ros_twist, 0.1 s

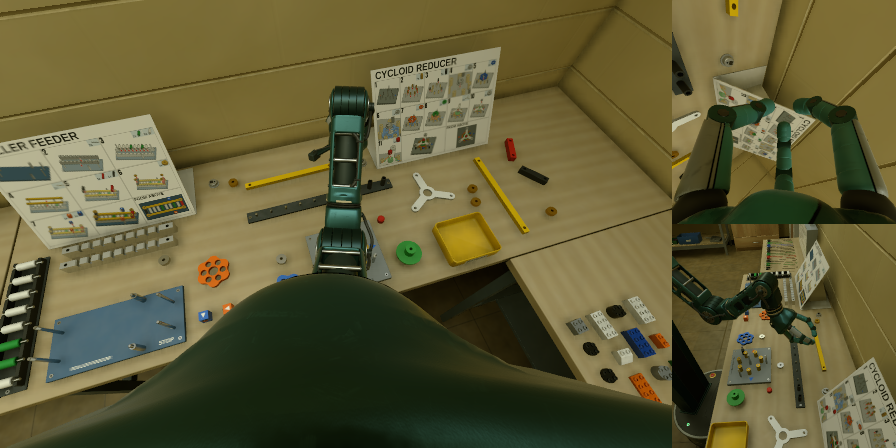R 676 -85 237, 81 -11 -58, 58 -6 81, 26, tips 0 -22 152, 18 11 152, -19 11 152. Base. Camera 95 -5 792, 48 -4 -88, -8 -100 0

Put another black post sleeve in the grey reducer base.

twist: {linear: {x: 0.015, y: -0.046, z: -0.080}, angular: {x: -1.21, y: 0.73, z: 1.00}}
gripper: {position: 0.026}
thumb: {thumb_x: 0.000, thumb_y: 0.000, thumb_z: 0.000}
index: {index_x: 0.000, index_y: 0.000, index_z: 0.000}
middle: {middle_x: 0.000, middle_y: 0.000, middle_z: 0.000}
cmd_vel: {linear: {x: 0.000, y: 0.000}, angular: {z: 0.00}}
